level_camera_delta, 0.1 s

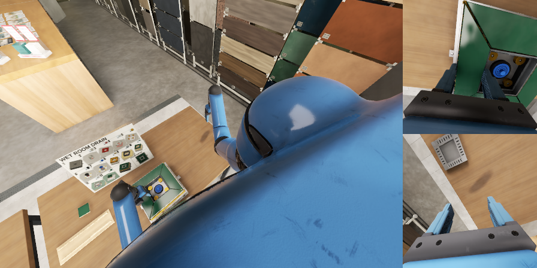R 76 722 603, 0 100 -1, -90 0 -43, 74. L -323 825 109, 4 100 3, 75 -6 65, 54. Base. Camera 942, 0 84 54, 100 0 0

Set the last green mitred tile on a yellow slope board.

R500500500 L500500500501501500512 B500500500
